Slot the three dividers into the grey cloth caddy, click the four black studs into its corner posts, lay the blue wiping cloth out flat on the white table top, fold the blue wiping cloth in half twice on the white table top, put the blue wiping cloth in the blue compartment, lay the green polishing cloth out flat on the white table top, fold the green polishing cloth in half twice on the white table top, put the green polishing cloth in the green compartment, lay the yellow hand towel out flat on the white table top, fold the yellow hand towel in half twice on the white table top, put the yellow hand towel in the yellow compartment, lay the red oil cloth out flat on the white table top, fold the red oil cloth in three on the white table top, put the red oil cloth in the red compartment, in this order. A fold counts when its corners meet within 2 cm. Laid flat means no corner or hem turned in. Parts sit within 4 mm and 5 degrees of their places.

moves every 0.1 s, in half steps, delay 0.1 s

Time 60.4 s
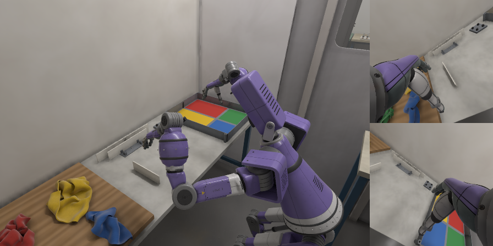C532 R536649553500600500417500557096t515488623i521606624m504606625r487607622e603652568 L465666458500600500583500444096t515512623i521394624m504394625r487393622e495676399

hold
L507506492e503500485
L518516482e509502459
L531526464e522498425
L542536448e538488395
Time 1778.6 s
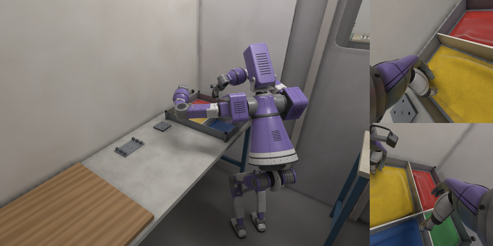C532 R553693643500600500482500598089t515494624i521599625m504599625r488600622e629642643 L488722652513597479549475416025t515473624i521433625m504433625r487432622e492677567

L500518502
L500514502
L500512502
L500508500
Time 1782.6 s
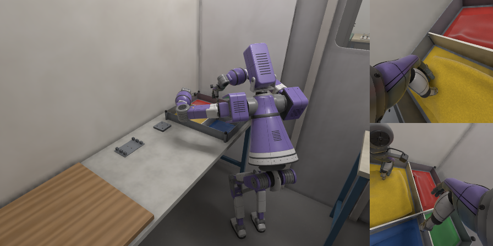C532 R553693643500600500482500598089t515494624i521599625m504599625r488600622e629642643 L493731659513597479549475416024t515473624i521434626m504434625r487432622e493682573

hold
Lm500499500
hold
Li500499501
hold
L500496502
L500490502
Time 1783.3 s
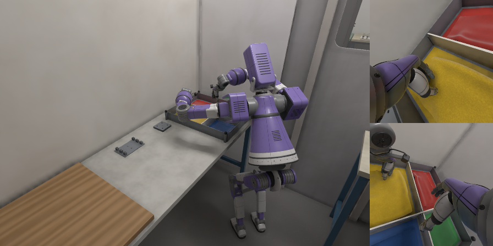C532 R553693643500600500482500598089t515494624i521599625m504599625r488600622e629642643 L493731660513597479549475416025t515473624i521433625m504433625r487432622e494682574

L500478500t500501500i499498500m500499500
L500464498
L497448495t500505500i500495500m500495500r500495500
L490432490t500505500
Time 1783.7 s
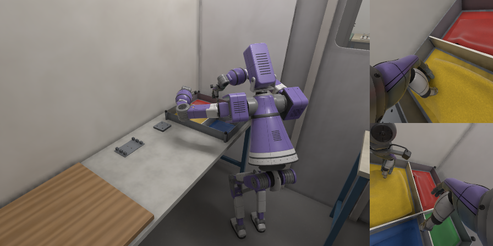C532 R553693643500600500482500598089t515494624i521599625m504599625r488600622e629642643 L494727660512597479549475416026t515474624i521432625m504432625r487432622e494681574

L477434480t500505500m500496500
L462448466t500507500i500495500m500494500r500494500
L451468454502500502500t500504500i500497500m500496500r500496500
L442480443t500507500i500493500m500493500r500493500
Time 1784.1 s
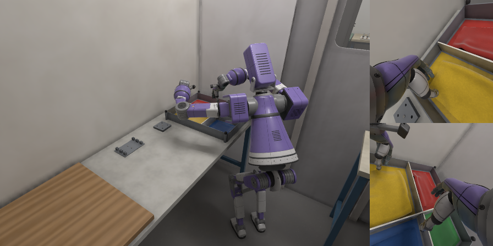C532 R553693643500600500482500598089t515494624i521599625m504599625r488600622e629642643 L489714655512597479549476416038t515480624i521427626m504427625r487426622e492677571

L439490440504500501500t500503500i500497500m500498500r500497500
L437496438505500503500t500507500i500493500m500493500r500493500
L439502438t500503500i500497500m500498500r500497500
L444510443t500508500i500493500m500493500r500493500
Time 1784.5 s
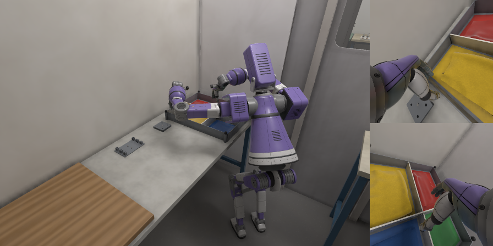C532 R553693643500600500482500598089t515494624i521599625m504599625r488600622e629642643 L475711642511598482550479416050t515486624i521421626m504421625r487420622e491671557

L450514450t500503500i500498500m500498500r500498500
L463512461t500507500i500493500m500493500r500493500
L476508475
L489504488
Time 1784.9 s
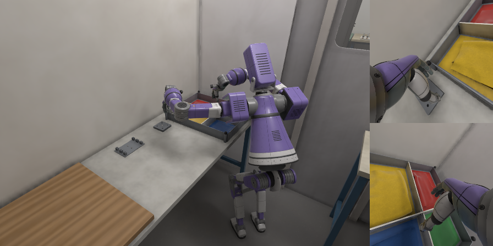C532 R553693643500600500482500598089t515494624i521599625m504599625r488600622e629642643 L465713631510598482549480416062t515492624i521415626m504415625r487414622e491665547

hold
hold
hold
L503500503
R502500502 L503500505500502500500 B500500502
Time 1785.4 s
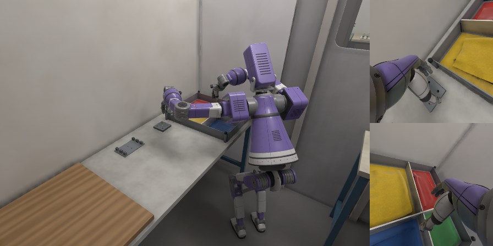C532 R553693643500600500482500598089t515494624i521599625m504599625r488600622e629642643 L464713630510598482550479416069t515495624i521411626m504411625r487410622e492664546

R505500505 L504500507 B500501503
R510500506500502500500 L507500511 B499501504
R510500506 L509500512500502500500 B499501505
R512500506500502500500 L512500516 B500501507
